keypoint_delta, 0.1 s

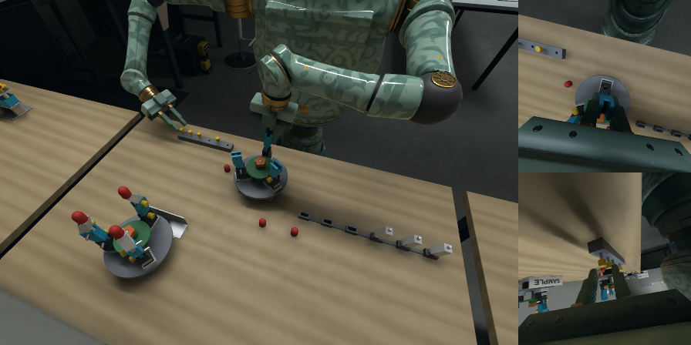R -292 556 656, 67 58 -46, 57 0 82, 25. L 20 470 496, -10 99 4, 93 11 -34, 20. Base. Camera 615, -1 79 62, 100 2 0

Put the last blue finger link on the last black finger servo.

R500501500 L490503503496497502532504489 B500500500
